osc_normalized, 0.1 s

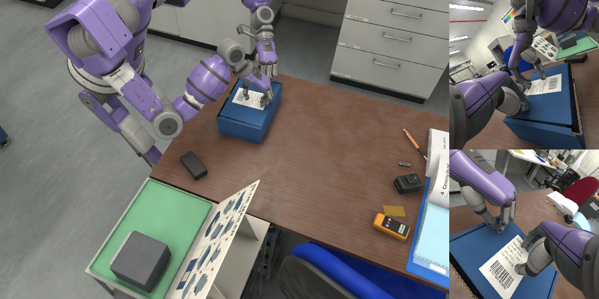R 428 83 844, -13 -4 -99, 92 37 -14, 38, tips 14 21 124, 21 75 126, 4 73 125, -13 73 122. L 420 175 840, 12 -34 -93, -59 73 -34, 0, tips 15 -47 122, 21 -53 125, 5 -48 124, -13 -51 122. Base. Camera 768 -765 1771, -29 52 -80, 90 44 -4

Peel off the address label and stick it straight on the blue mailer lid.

[-0.028, -0.003, 0.000, 0.000, 0.000, 0.000, 0.25, 0.000, 0.000, 0.000, 0.000, 0.000, 0.000, 0.000, 0.000, 0.000, 0.000, 0.000, 0.000, 0.000, 0.000, 0.000, 0.000, 0.000, 0.000, 0.99, 0.000, 0.000, 0.000, 0.000, 0.000, 0.000, 0.000, 0.000, 0.000, 0.000, 0.000, 0.000, 0.000, 0.000, 0.000]
